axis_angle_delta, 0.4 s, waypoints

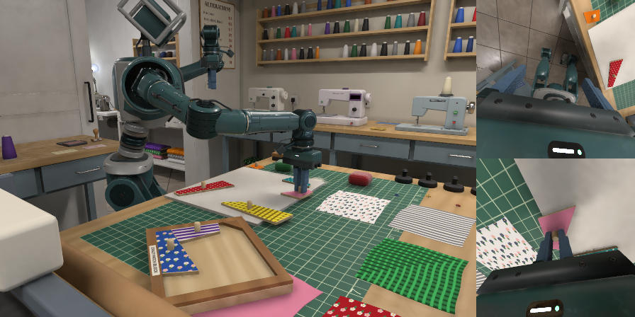R 494 -422 873, 1 1 -100, -55 84 0, 13. L 279 74 1171, 0 0 -100, 0 -100 0, 110. Base. Camera 137 -1334 1201, 17 96 -24, 98 -18 -1

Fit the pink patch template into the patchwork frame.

right position: 0.0 0.0 6.6; rotation: -0.81 0.57 -0.10 0.4; gripper: 0.0
base: 0.0 0.0 0.0
